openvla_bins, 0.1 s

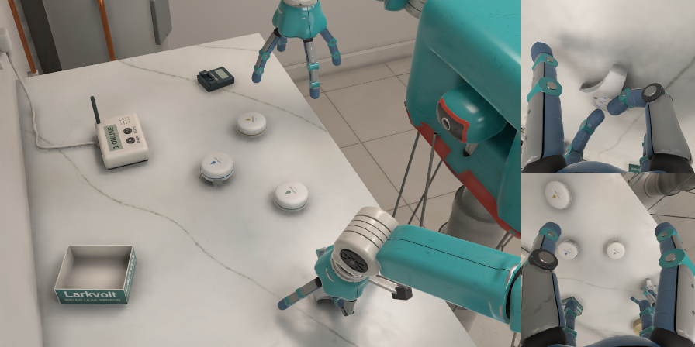R 62 -178 986, 1 72 70, 34 65 -68, 126, tips 0 -73 123, 72 0 123, 0 72 123, -72 0 123. L 112 185 943, -13 46 88, 36 85 -39, 11, tips 0 8 104, 81 0 120, 0 -16 111, -83 0 119. Camera 811, 0 -72 -70

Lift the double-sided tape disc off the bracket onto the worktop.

128 128 128 128 128 128 255 128 128 128 128 128 128 128 128 128 128 128 128 128 128 128 128 128 128 13 128 128 128 128 128 128 128 128 128 128 128 128
